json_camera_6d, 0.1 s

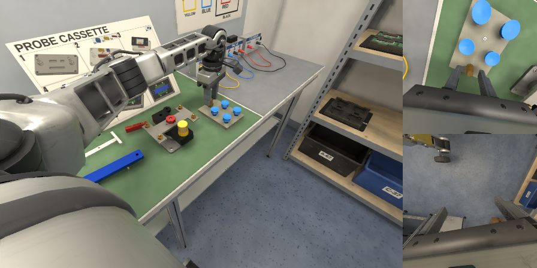R 482 188 122, 0 69 72, 39 -66 64, 110. L 36 -131 657, 0 70 72, -56 60 -58, 40. Base. Head 36 46. Camera 424, 0 -70 -72
{"right": {"position": [0.482, 0.188, 0.122], "rotation": [-0.922, -0.281, 0.266, 0.387, -0.663, 0.641], "gripper": 0.110}, "left": {"position": [0.036, -0.131, 0.657], "rotation": [0.828, 0.401, -0.393, -0.561, 0.595, -0.575], "gripper": 0.040}, "base": [0.000, 0.000, 0.000], "head": [0.635, 0.801]}

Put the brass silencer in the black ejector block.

{"right": {"position": [0.482, 0.188, 0.122], "rotation": [-0.922, -0.281, 0.267, 0.387, -0.663, 0.641], "gripper": 0.110}, "left": {"position": [0.036, -0.125, 0.663], "rotation": [0.827, 0.402, -0.392, -0.561, 0.595, -0.575], "gripper": 0.040}, "base": [0.000, 0.000, 0.000], "head": [0.633, 0.800]}
